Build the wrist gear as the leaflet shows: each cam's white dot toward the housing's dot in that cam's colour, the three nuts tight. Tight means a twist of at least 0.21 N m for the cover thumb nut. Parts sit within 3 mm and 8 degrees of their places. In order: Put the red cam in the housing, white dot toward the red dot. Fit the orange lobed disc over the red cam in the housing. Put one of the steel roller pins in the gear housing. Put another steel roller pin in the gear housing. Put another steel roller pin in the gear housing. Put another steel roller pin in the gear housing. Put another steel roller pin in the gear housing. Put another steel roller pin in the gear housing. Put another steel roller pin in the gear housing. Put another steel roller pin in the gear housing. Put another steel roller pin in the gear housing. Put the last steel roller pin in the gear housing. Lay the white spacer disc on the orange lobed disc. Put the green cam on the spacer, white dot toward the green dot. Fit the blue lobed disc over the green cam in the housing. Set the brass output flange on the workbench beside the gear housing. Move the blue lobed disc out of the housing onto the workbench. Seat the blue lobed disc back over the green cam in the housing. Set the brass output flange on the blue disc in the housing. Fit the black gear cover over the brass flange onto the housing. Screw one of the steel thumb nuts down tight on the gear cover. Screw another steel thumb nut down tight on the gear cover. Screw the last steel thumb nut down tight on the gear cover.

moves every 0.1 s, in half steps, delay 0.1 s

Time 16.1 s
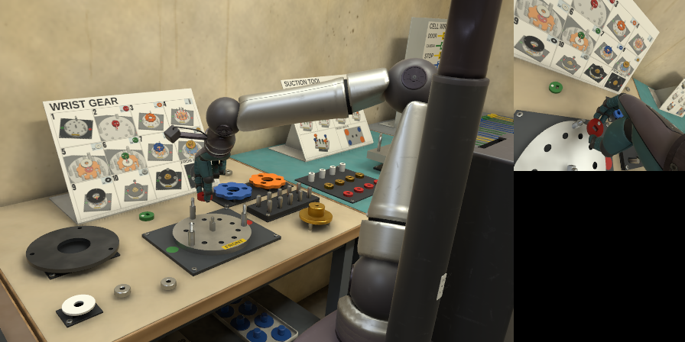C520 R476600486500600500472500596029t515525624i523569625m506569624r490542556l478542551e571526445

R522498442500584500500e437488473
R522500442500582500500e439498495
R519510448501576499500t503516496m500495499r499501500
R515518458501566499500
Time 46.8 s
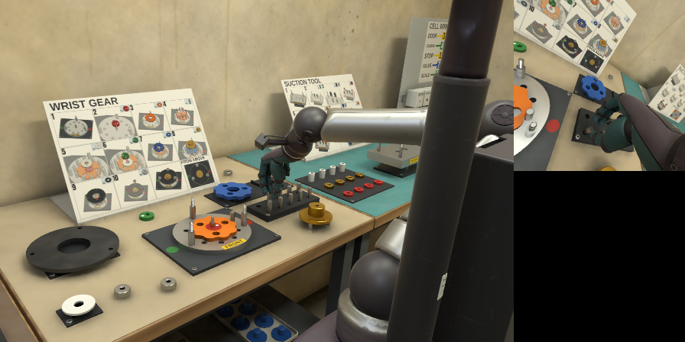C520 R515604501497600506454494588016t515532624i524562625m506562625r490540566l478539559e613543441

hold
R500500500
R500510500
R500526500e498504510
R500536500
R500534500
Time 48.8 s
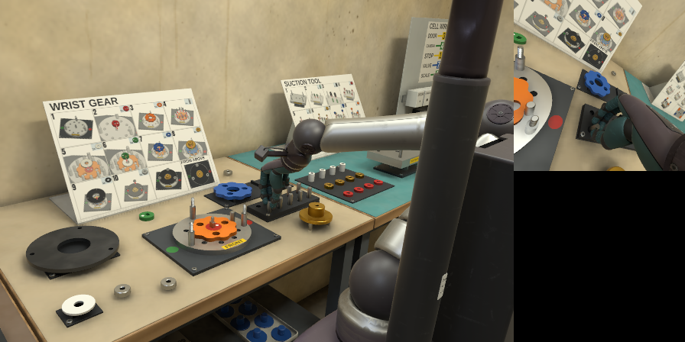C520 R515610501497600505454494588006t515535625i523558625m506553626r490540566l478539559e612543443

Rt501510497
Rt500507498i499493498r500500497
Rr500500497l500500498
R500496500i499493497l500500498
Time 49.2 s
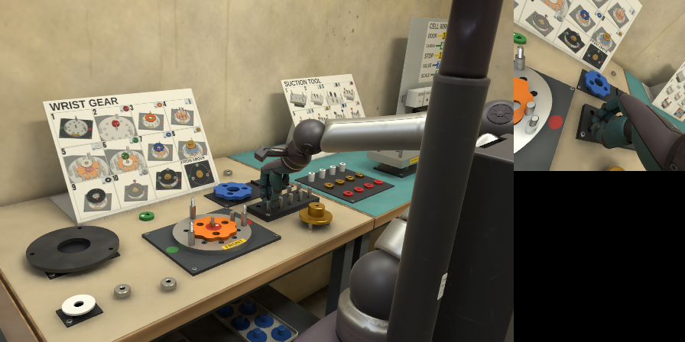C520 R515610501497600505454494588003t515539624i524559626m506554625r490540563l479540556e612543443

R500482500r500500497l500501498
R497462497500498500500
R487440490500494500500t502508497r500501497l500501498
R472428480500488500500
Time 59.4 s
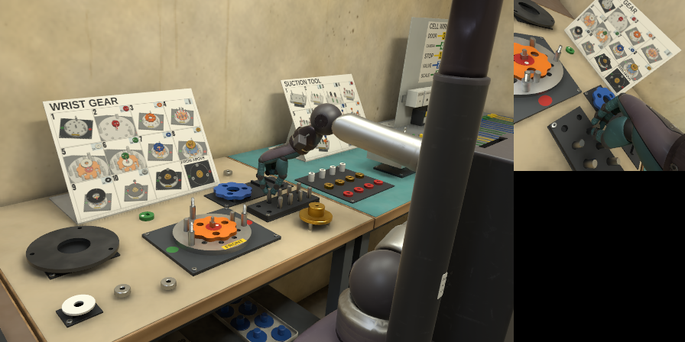C520 R515606515495600502407494537003t515537625i524556626m506554625r490540560l479540554e620575465

R485406462500488500500e482470501
R474416433500484500500r499501498l500501498
R461444403500484500500
R453470384500482500500
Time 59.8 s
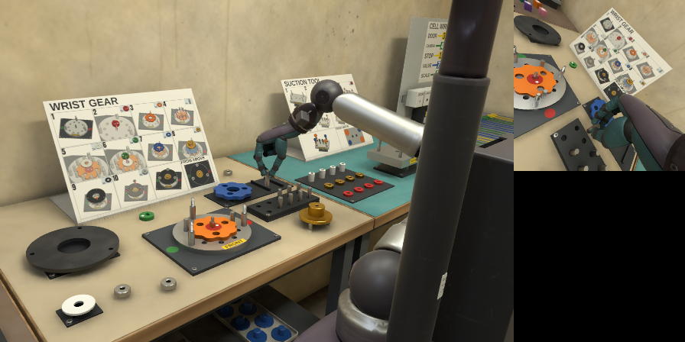C520 R512592508494600502405494531003t515537625i524556626m506554625r490542557l478541552e618571466

R447490375500484500500m500497499r500501499e490476493
R446498371500482500500e487480498
R446502371500482500500t500510497m500496499e483478500
R449508377500482500500t500508497m500496498r500501500e480478503
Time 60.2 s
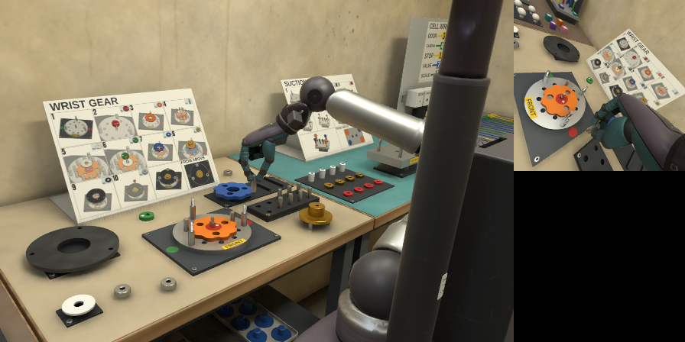C520 R503589488494600502402494521003t515537625i524556626m506554626r490542556l478541551e616566464

R460532402499486501500
R474558433499490501500t500509497
R488572465
R496568484m500497499
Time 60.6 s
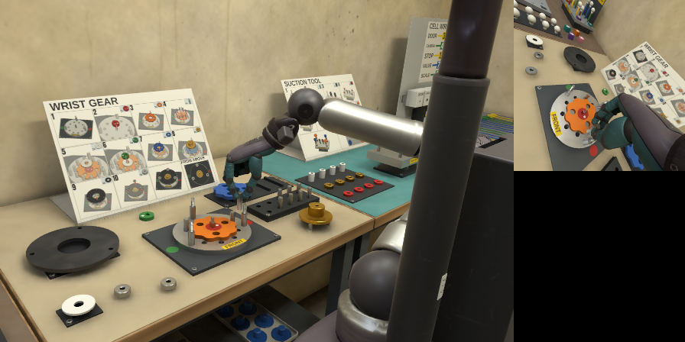C520 R497595473494600501401494514003t515537624i524556626m506554625r490543556l478541551e614563465

R500546494t499508498
hold
hold
hold
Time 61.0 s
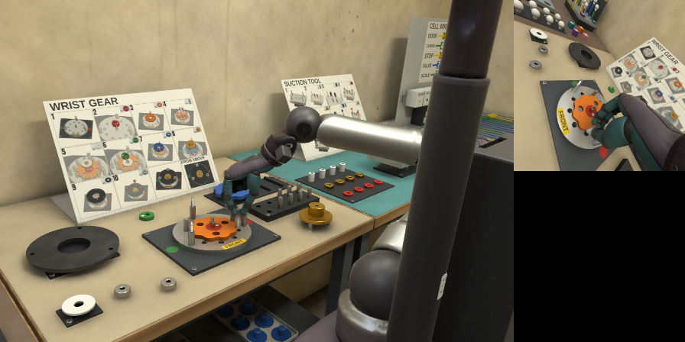C520 R496603472494600501401494513003t515537625i524556626m506554626r490543556l478541551e615565465

hold
hold
hold
R500500500
R501500501
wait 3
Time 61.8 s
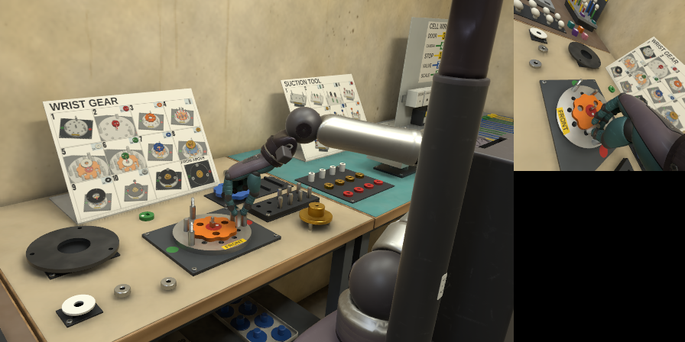C520 R497603472494600501401494513003t515537625i524556626m506554626r490543556l478541551e615565465

hold
R501500499
R504500499500500503500
R504504499
R503508500
R501510499501500501500
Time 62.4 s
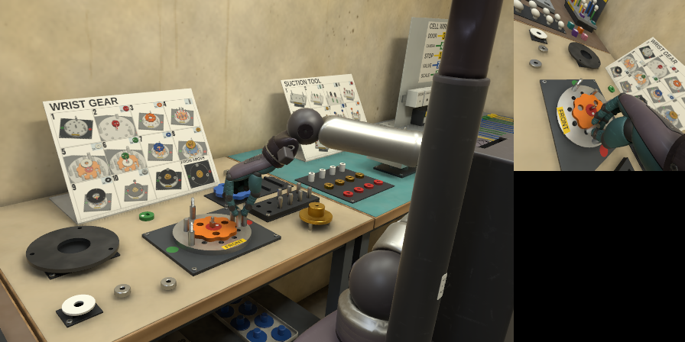C520 R497604472493600501401493513003t515537625i524556626m506554626r490543556l478541551e616566465

R500512500
R499512499
R499514499
R500514497
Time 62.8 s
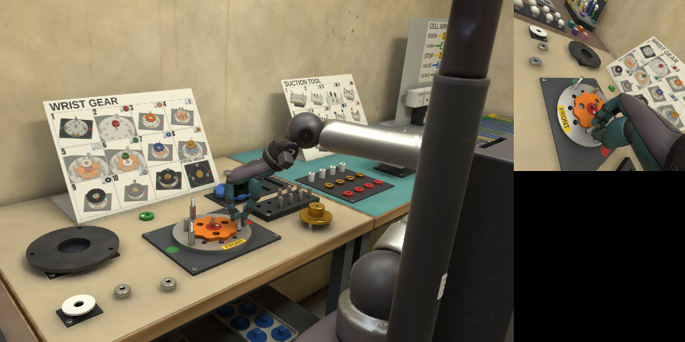C520 R497606472492600501401492513003t515537625i524556626m506554626r490543556l478541551e616567465

R501514499
R501512499
R501512499e500510506
R501510499
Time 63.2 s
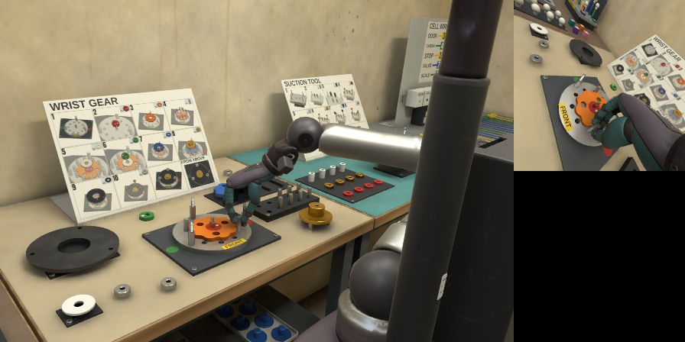C520 R497608472492600501401492513003t515537625i524556626m506554626r490543556l478541551e616567465

hold
hold
hold
Rt500504499i500497499m500498499
R499500499t500499500i500499500m500499500
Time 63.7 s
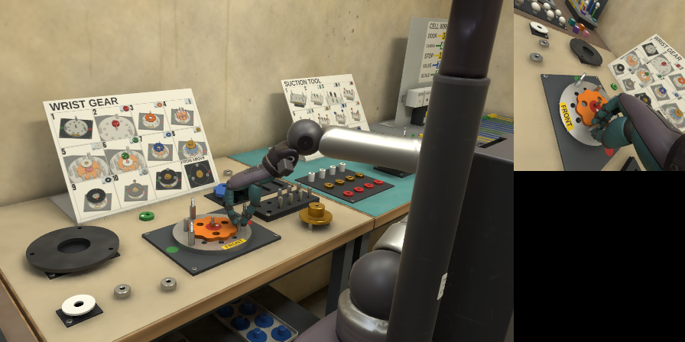C520 R497609472492600501401492513003t515537625i524556626m506554626r490543556l478541551e617568465

Rt500498500i500502500m500502500
Rt500496500i500504500m500505500
R501500499t500494500i500507500m500509500r500499502l500499501
Ri500507500m500509500r500500504l501497503
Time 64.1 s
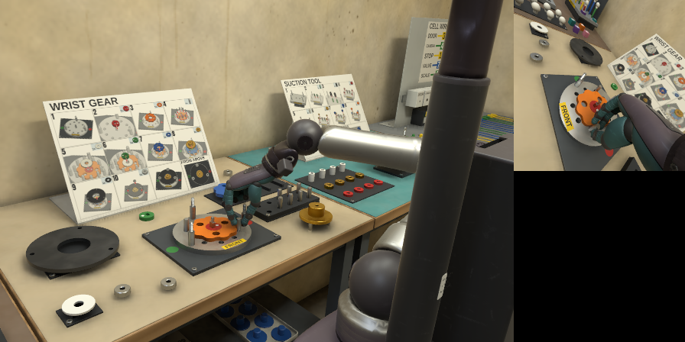C520 R497609472492600501401492513007t515535625i524558626m506556626r490543556l478541551e616568465

Rt500498500i500503500m500504500r500499504l501498505
Rr500497504
Rr500498504
Rr500499505l500500502
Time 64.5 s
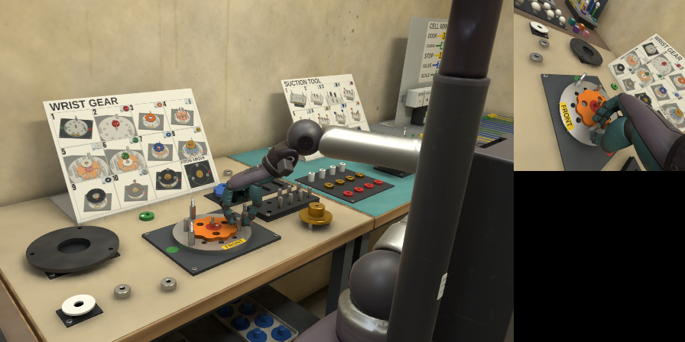C520 R497609472492600501401492513018t515531625i524563626m506563626r490541561l479539555e617568465

R499490499
R499474499r500500502l500500502
R501454501r500500501
R508432509l500500502
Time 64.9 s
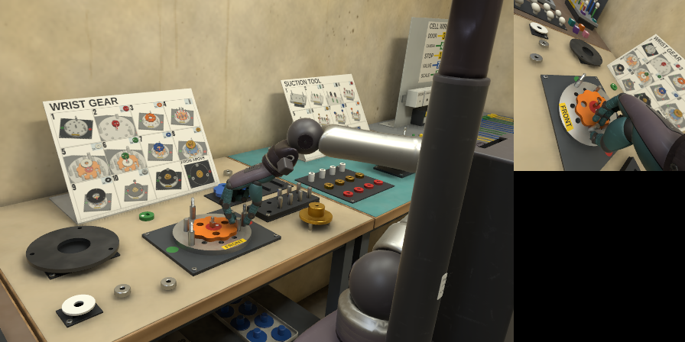C520 R497608472492600501401492513017t515531625i524563626m506563626r490540565l479539558e616568465

R521432530
R540446558499500499500
R557468581e523540503
R568486598e527550504
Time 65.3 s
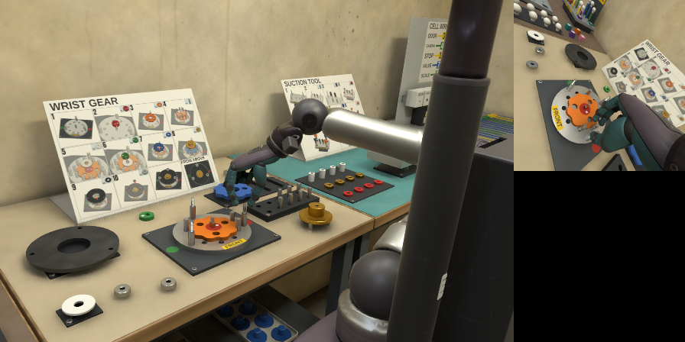C520 R500598476492600501401492513017t515531625i524563626m506563626r490540566l478539559e617567464

R573496602e524550504
R573500602500500497500e520542503
R570504600e516540504
R566510593e511536506
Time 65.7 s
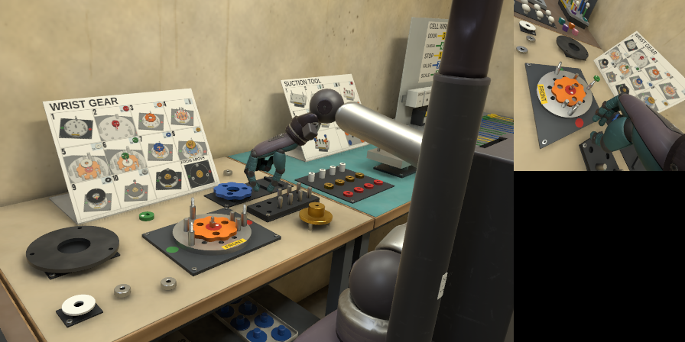C520 R511596493493600500401493513017t515531625i524563626m506563626r490540566l478539559e621576465

R552526575
R535542550
R520546526
R510530510501500499500
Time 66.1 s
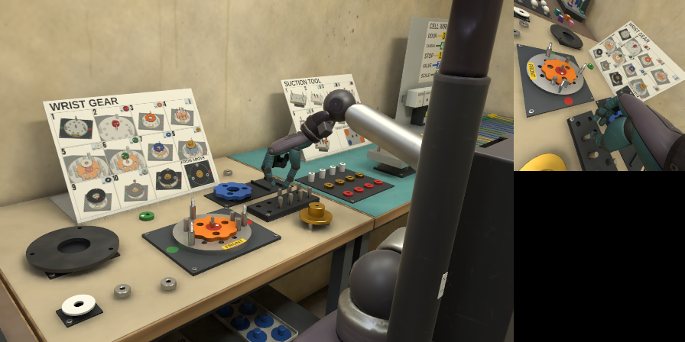C520 R520600507493600500401493513017t515531625i524563626m506563626r490540566l478539559e623582466

hold
hold
hold
R500516497
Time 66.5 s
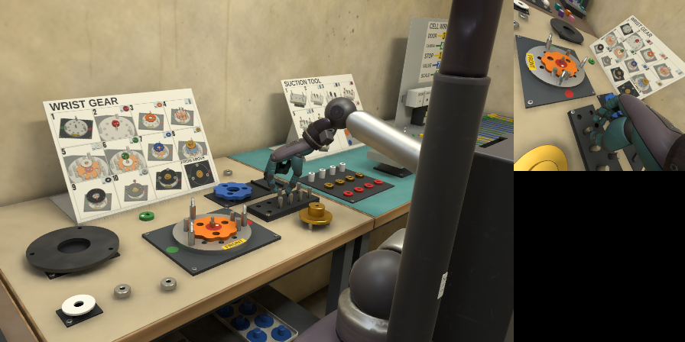C520 R522604508494600501401494513017t515531625i524563626m506563626r490540566l478539559e624584466

R499532496
R500538494
R500532497
R500518497
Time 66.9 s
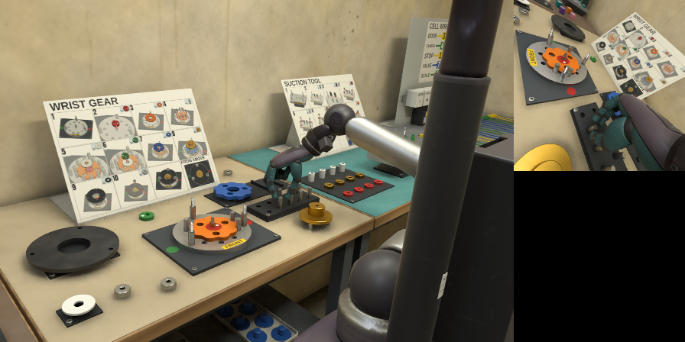C520 R522608508494600501401494513017t515531625i524563626m506563626r490540566l478539559e625585465

Re501510501
hold
hold
hold
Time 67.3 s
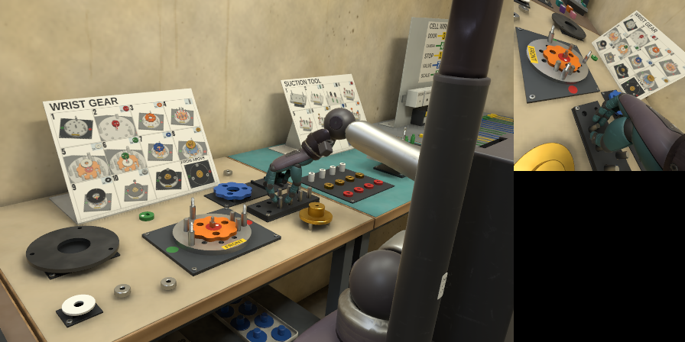C520 R522610508494600501401494513017t515531625i524563626m506563626r490540566l478539559e625587465

Rt500506500i500494500m500494500
hold
Rt500506500i500493500m500494500
Rt500506499i500493499m500494499
Rt500501499i500496499m500494499
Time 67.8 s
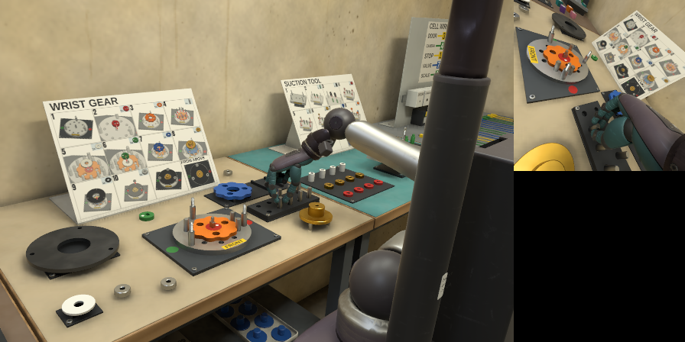C520 R522610508494600501401494513007t515536625i524557626m506557626r490540566l478539559e625587465

Rt501503499m500498499
Rt501509497i499497499m500498498r500500499l501500499
Rt502514496i498496499m500497498r500500497l501500497
Rt501515495i498494498m500495497
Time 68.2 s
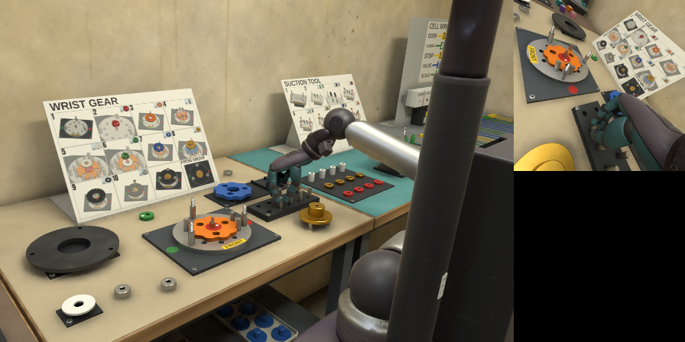C520 R522610508494600501401494513004t515536625i525555626m506555626r490540566l478539559e625587465

Ri498493497m500494497r500500497
Rt501512496i498492497r500500497l501501498
R499490499l501501498
R499472499r500500497l500501498
